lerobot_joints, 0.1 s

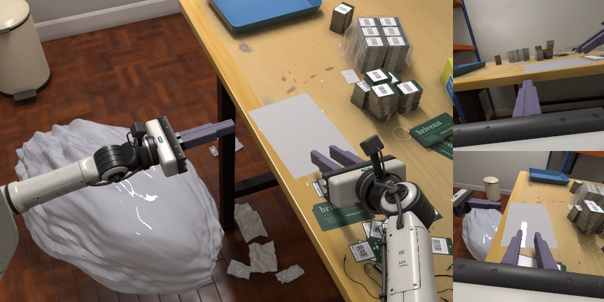R joints -58 126 48 74 -18 37 -61, 680 -292 38, 63 59 -50, 68 -73 0, 28. L joints 57 15 -59 71 -141 7 14, 723 -70 -19, 73 -68 0, -68 -73 0, 0. Torso joints 37. Camera 27 -380 775, 60 27 -75, 41 -91 0
{"right_j1.pos": -57.6, "right_j2.pos": 125.8, "right_j3.pos": 48.0, "right_j4.pos": 73.8, "right_j5.pos": -18.2, "right_j6.pos": 36.8, "right_j7.pos": -60.9, "right_grip.pos": 22, "left_j1.pos": 57.3, "left_j2.pos": 15.2, "left_j3.pos": -59.2, "left_j4.pos": 71.2, "left_j5.pos": -141.0, "left_j6.pos": 7.2, "left_j7.pos": 14.4, "left_grip.pos": 0, "t1.pos": 36.6}

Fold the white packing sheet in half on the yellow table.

{"right_j1.pos": -56.2, "right_j2.pos": 126.2, "right_j3.pos": 47.3, "right_j4.pos": 73.4, "right_j5.pos": -18.1, "right_j6.pos": 37.6, "right_j7.pos": -60.1, "right_grip.pos": 22, "left_j1.pos": 58.0, "left_j2.pos": 15.4, "left_j3.pos": -58.8, "left_j4.pos": 72.0, "left_j5.pos": -141.1, "left_j6.pos": 8.5, "left_j7.pos": 14.9, "left_grip.pos": 0, "t1.pos": 18.1}
